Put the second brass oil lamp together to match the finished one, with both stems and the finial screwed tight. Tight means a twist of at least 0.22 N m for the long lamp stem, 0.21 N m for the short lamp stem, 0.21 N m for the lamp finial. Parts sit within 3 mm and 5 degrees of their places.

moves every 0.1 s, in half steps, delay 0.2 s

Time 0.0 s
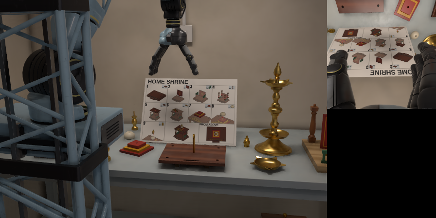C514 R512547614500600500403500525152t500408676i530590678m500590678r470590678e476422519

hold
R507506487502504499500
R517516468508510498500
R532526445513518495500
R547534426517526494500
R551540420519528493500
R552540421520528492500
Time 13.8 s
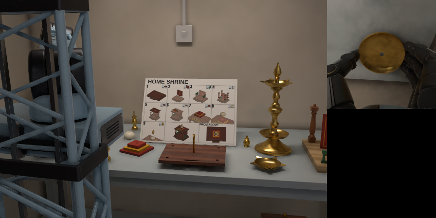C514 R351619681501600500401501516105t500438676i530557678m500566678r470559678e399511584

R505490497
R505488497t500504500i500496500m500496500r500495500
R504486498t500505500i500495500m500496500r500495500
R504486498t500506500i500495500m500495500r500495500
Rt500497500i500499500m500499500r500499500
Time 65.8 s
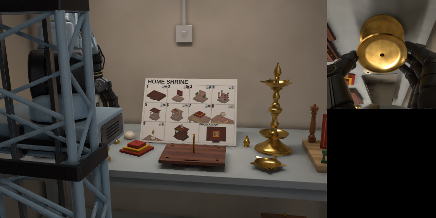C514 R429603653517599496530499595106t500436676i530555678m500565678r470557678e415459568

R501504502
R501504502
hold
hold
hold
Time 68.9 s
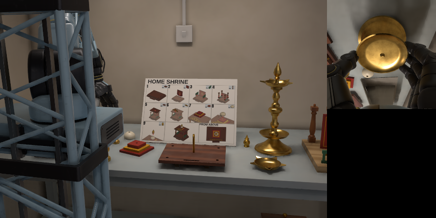C514 R428608653517599496530499595105t500436676i530554678m500565678r470557678e414463570

hold
hold
R500504500t500514501i500495500m500493501r500495501
Rt500506503i500512502m500501502r500510501
Rt500485504i500537498m500514502r500535499
Rt500475501i500553490m500518501r500561482
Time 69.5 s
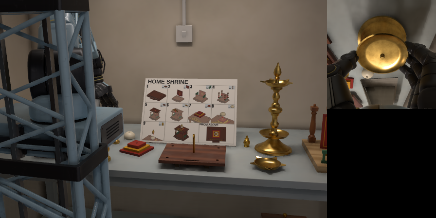C514 R428608653516599496530499595104t500437676i530554678m500564678r470557678e414463570

Rt500473498i500553479m500520499r500546484
Ri500534481m500513498r500525486
Ri500518487r500513490
hold
Rr500506495
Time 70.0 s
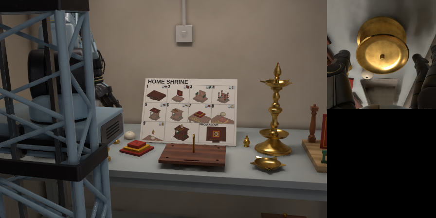C514 R428609653516599496530498595152t500410677i530620661m500589679r470617664e414463570

R500482500t500503500m500497500
R498454501t500506500m500494500
R500436496501496502500t500509499m500491499
R503438487501490506500t500510499m500490499
R505446479501482511500t500509499m500490499
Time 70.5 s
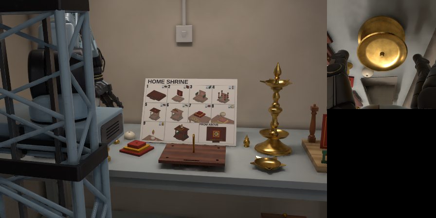C514 R428603653516599497530498595149t500413677i530625657m500585679r470624657e415458567

R507448469500474513500t500508500m500490500
R504452460499468512500t500507500m500490500
R507460452498466510500t500506499m500489500
R509470448499466507500t500507499m500489500
R511476447499464507500t500507499m500489500
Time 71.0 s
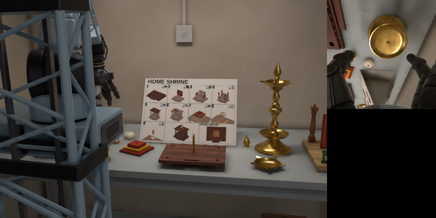C514 R429589646508600500509499600119t500426676i530625657m500568678r470624657e425444557

R509482444498464505500t500508500m500489500
R508490442497464504500t500508500m500489500
R509494439497466504500t500509500m500489500
R510494441497466504500t500509500m500489500
R512494440496464502500t500509500m500490500
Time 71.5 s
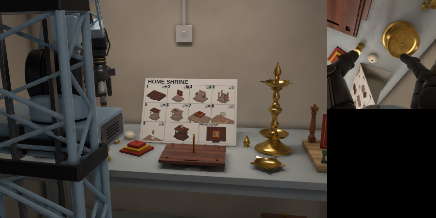C514 R431585631503600501476499597092t500436676i530625657m500551678r470624657e434434547

R509496439498464501500t500509500m500495500
R507496436498464501500t500509500m500496500
R509498430498464501500t500510500
R509498430498466501500t500511500
R508498433498466501500t500503500i500499500m500494499r500499500
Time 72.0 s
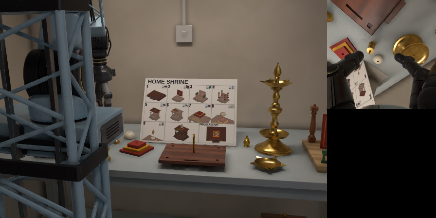C514 R434583615502600501446500584069t500449676i530625657m500541678r470624657e441426538

R512498435498464501500i500500499m500499500r500501499
R513500435498464501500t500502500i500501499m500501500r500501499
R515500434498464501500i500501500m500498500r500501500
R516498431498464501500t500508499i500497503m500490498r500495504
R516498431498464501500t500502500i500499501m500501500r500500501
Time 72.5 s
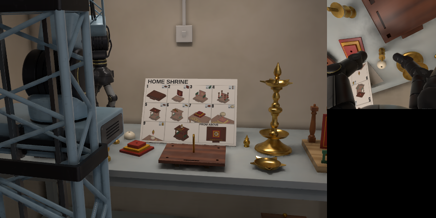C514 R437583597501600501422500562060t500455676i530625656m500538678r470625657e446420528

R513498433498466501500t500501500r500501499
R513500433497466499500
R512500431497464499500i500501499m500503501
R513504430498464501500
R512510428498464501500
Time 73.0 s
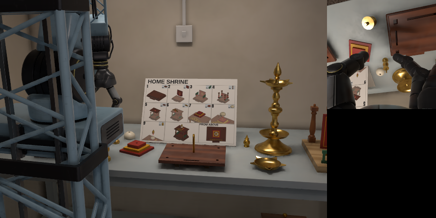C514 R441583580501600501406500534057t500459676i530624658m500538678r470624657e450416518

R510524436500466500500
R507538453500472500500
R504546473498480501500
R501546488498488501500
R500532496500494500500
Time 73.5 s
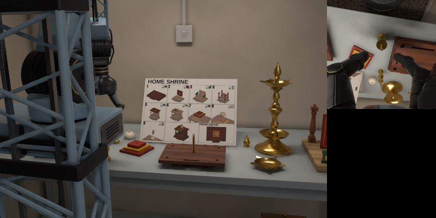C514 R444589565500600501400500505058t500459676i530624657m500539678r470624657e453416518

R499514498
R500502500
hold
hold
R499508503
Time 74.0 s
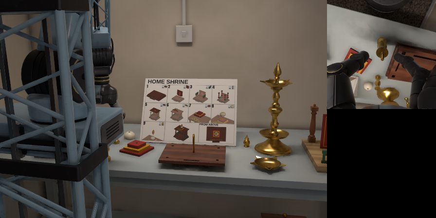C514 R444595564500600500400500501058t500459676i530624657m500539678r470624657e453418522

R497520504
R497534504
R497540504
R499540503
R502538499
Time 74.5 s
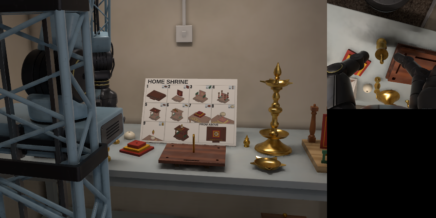C514 R443601565500600500400500501058t500459676i530624657m500539678r470624657e452422529

R501530497
R499520498
R500510500
hold
hold
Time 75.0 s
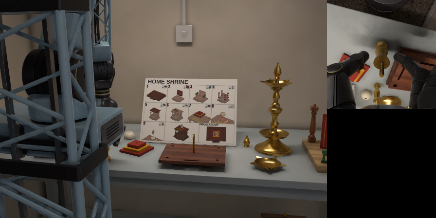C514 R443608564500600500400500501058t500459676i530624657m500539678r470624657e450426537

hold
Rt500503500m500496500
Rt500505500m500495500
Rm500495500
Rt500505500m500495500
Rt500505500m500495500
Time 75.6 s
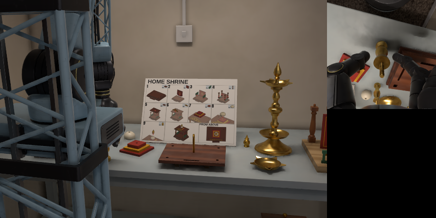C514 R443608565500600500400500501050t500462676i530624657m500535678r470624657e450426537

Rt500505500m500495500
Rt500505500m500495500
Rt500505500m500495500
Rt500505500m500495500
Rt500504500m500495500
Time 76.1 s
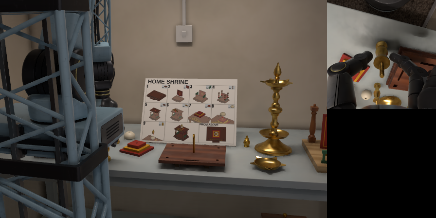C514 R443608565500600500400500501036t500469676i530624657m500528678r470624657e450426537

Rt500504500m500495500
Rt500504500m500495500
Rt500504500m500495500
Rt500504500m500495500
Rt500504500m500499500
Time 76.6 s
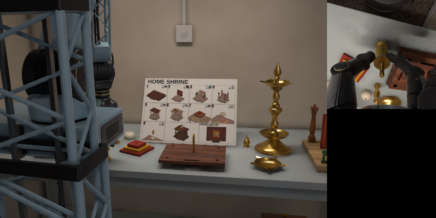C514 R443608565500600500400500501023t500475676i530624657m500521678r470624657e450426537

R503500501t500504500
Rt500504500
Rt500504500
R500500500t500499500m500498499
Rt500504498i500498502m500489496r500498502
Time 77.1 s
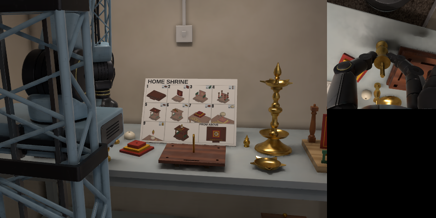C514 R443608565500600500400500501018t500479676i530624657m500521679r470624657e450426537

Rt500510496i500493506m500480492r500493506
Rt500515494i500493506m500475490
Ri500492506m500477490r500492506
Ri500492506r500492506
Ri500492506r500492506
Ri500492505r500492505
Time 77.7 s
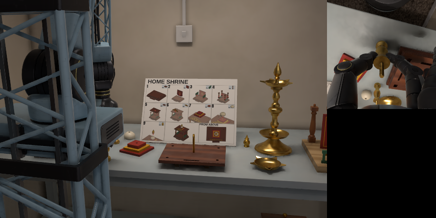C514 R443608565500600500400500501015t500480675i530615665m500518678r470615665e450427537

Ri500492505r500492505
Ri500492505r500492505
Ri500492505r500492505
Ri500493504r500493504
hold
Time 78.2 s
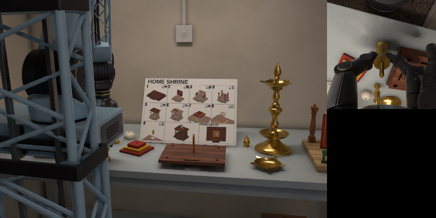C514 R443608565500600500400500501015t500480675i530603673m500518678r470603673e450427537

hold
hold
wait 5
R500490500
R500482500499498498500
R499466503500496500500
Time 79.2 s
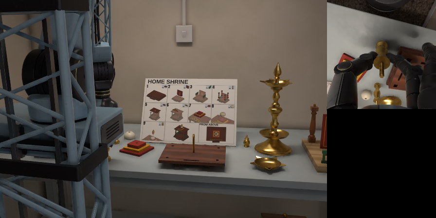C514 R443607565500600500400500501015t500480675i530598675m500518678r470598675e450426537

R498452505500492500500
R501428511500484500500
R498416517500476500500
R493420531500470500500
R490436541498466501500e511482460
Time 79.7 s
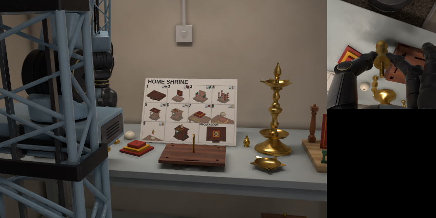C514 R443593567500600501401500490015t500480675i530598675m500518678r470598675e454418522

R488450551498464501500
R489460553500464500500
R493468556500466500500
R494474557501466502500
R493478560501464502500
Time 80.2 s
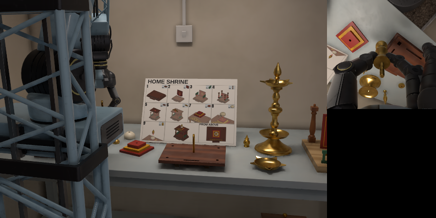C514 R441581579501600500409501460015t500480675i530598675m500518678r470598675e457416517

R492482563500464500500
R488482569500466500500
R487486574500466500500
R488484576502464499500
R486484577502464499500
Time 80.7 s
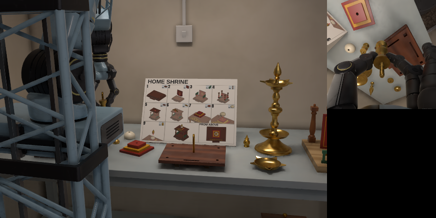C514 R438577597500600499426500433015t500480675i530598675m500518678r470598675e463421525

R488488576501466502500
R490492577501466502500
R491492579502466499500
R485492580502466499500
R482492579502464499500
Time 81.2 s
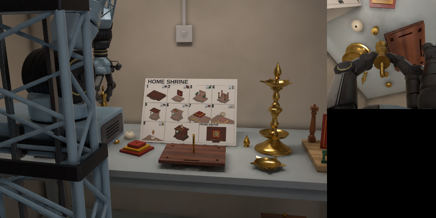C514 R435574617500600500451500413015t500480675i530598675m500518678r470598675e468430536

R488492576501464502500
R488490574501466502500
R488492572502466499500t500515494i500499500m500478491r500498500
R489498571502466499500
R493504569503466501500i500499500r500498501
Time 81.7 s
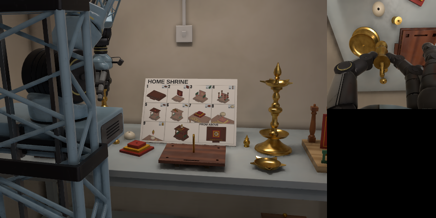C514 R431573637500600499481499402015t500480675i530598675m500518678r470597675e471441549

R498504562503468501500i500497501r500498501
R499504550502470499500
R495502539502478499500
R495504530502484499500
R497500515
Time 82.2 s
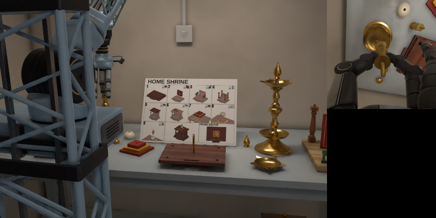C514 R430575652500600499508499400015t500481675i530595676m500519678r470595676e473453558

hold
hold
hold
R500506500498500501500
R496518502496500500500
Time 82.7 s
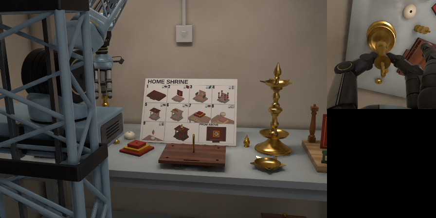C514 R429575654500600500512500401015t500481675i530595676m500519678r470594676e472454560

R496530505
R497538506497500499500
R498538501497500499500
R499534498
R501524497
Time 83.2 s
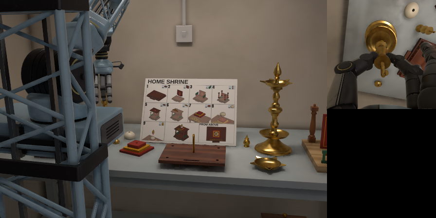C514 R429583655501600497512497401015t500481675i530595676m500519678r470594676e472460564

R501516497
hold
hold
R500496500
hold
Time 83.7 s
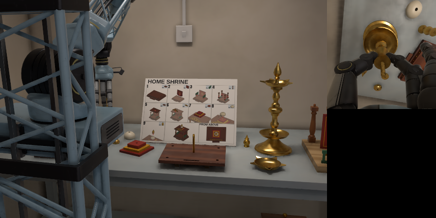C514 R429588655501600497512497401015t500481675i530595676m500519678r470594676e472462566

hold
R497496499
R495498498502500499500
hold
R498500501
hold
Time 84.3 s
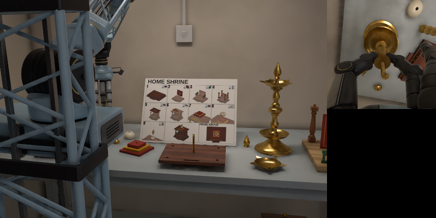C514 R428588655501600497512497401015t500481675i530595676m500519678r470594676e471462566

R500500500
R497500499
R497502499
hold
R501500497
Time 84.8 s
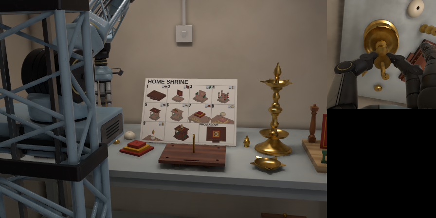C514 R428589655501600497512497401015t500481675i530595676m500519678r470594676e471462566

hold
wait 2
R500496500
R500494500
R502492499
R504492498
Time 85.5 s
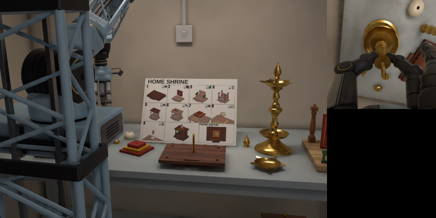C514 R428589655501600497512497401015t500481675i530595676m500519678r470594676e471462566

R504492498
hold
hold
hold
R502498499
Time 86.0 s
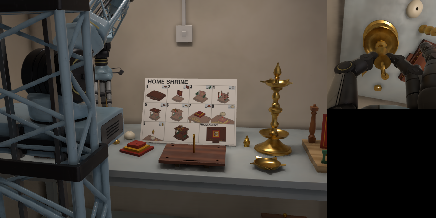C514 R428588654501600497512497401015t500481675i530595676m500519678r470594676e471462566

R502500499
R501500497
R499500498
R499500498
hold
R502500499
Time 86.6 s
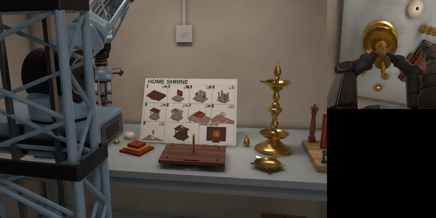C514 R428589654501600497512497401015t500481675i530595676m500519678r470594676e471462566

hold
R500500500
R500498500
hold
hold
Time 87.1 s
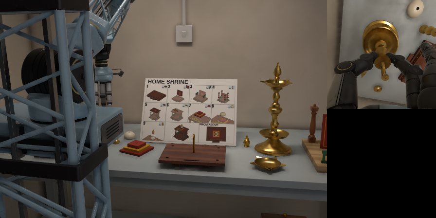C514 R428590654501600497512497401015t500481675i530595676m500519678r470594676e471462566

R500498500
hold
R500500500
R499500498
R500502500
hold
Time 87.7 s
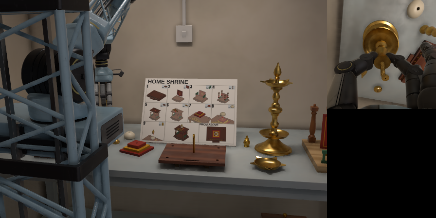C514 R428590654501600497512497401015t500481675i530595676m500518678r470594676e471463566

hold
R500502500500508500500
R502502499501516502500
R502500499501526502500
R503500501502536499500
R501500502502540499500
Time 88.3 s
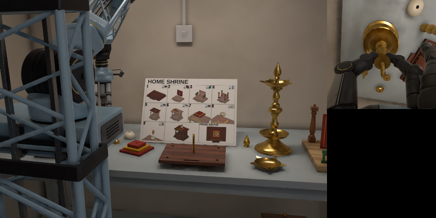C514 R429590655500600498505498400015t500481675i530595676m500519678r470594676e471462566

R500500500502540499500
R500500500500540500500
R500500500500540500500
R500500500502540499500
R500500500502540499500
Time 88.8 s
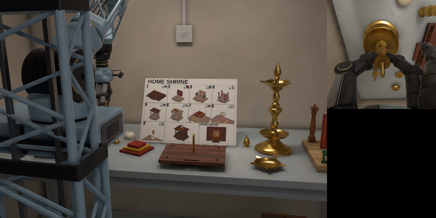C514 R429590655500600498469498405015t500481675i530595676m500519678r470594676e467459566

R500500500502540499500
R500500500502540499500
R500500500502540499500
R500500500502540499500
R500500500502540499500
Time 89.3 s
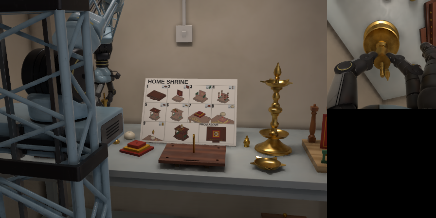C514 R429590654500600499437500422015t500481675i530595676m500519678r470594676e462457565

R500500500500540500500
R500500500500538500500
R501500502500538500500
R500500500502540499500
R500500500502540499500
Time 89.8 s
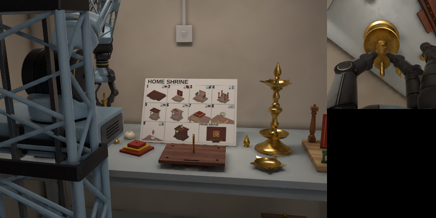C514 R429590654500600500414500449015t500481675i530595676m500519678r470594676e458455565

R500500500500540500500
R500500500500540500500
R498500501500540500500
R498500501499538498500
R500500500500538500500
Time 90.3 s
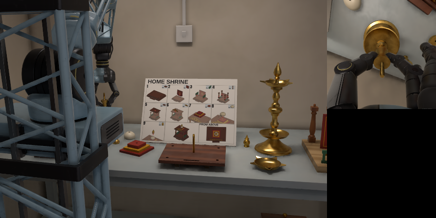C514 R429590654500600500401500483015t500481675i530595676m500518678r470594676e453453564

R500500500502540499500
R500500500502540499500
R501500502499540498500
R500500500500540500500
R500500500500540500500
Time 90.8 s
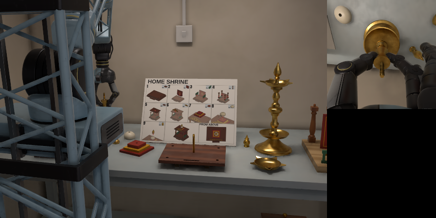C514 R429591654500600500402500519015t500481675i530595676m500518678r470594676e449452564

R500500500500540500500
R501500502500538500500
R502500499500540500500
R500500500500540500500
R500500500499540498500
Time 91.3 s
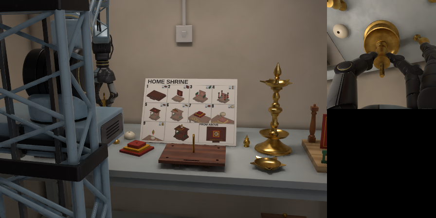C514 R429591654500600500415500553015t500481675i530595676m500518678r470594676e444451564

R500500500499540498500
R500500500500540500500
R500500500500538500500m500479492
R500500500500538500500
R500500500500540500500
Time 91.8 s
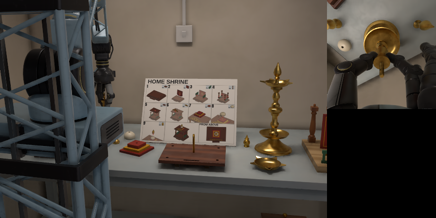C514 R429591654500600500440500580015t500481675i530595676m500518678r470594676e440450564

R502500499500540500500
R500500500499538498500
R500498500499534498500
R500498500500528500500
R500498500500518500500
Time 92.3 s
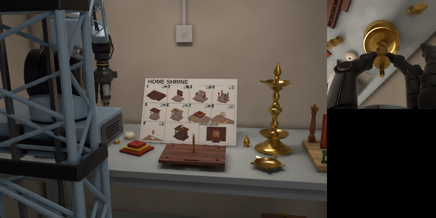C514 R429591654500600500470500596015t500480675i530595676m500518678r470594676e435450563

hold
hold
R500498500500508500500
R500498500500518500500
R500500500500528500500
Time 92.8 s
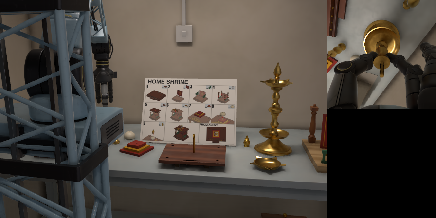C514 R429590654500600500481500598015t500480675i530595676m500518678r470594676e434450563

R499500498500536500500
R499500498500540500500
R497500499500542500500
R498500501500542500500
R498500501500540500500
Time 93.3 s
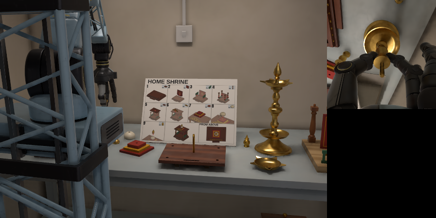C514 R429591653500600500511500599015t500480675i530595676m500518678r470594676e429450563

R498500501500540500500
R498500501500540500500
R500500500500540500500
R500502500500540500500
R500502500498540501500
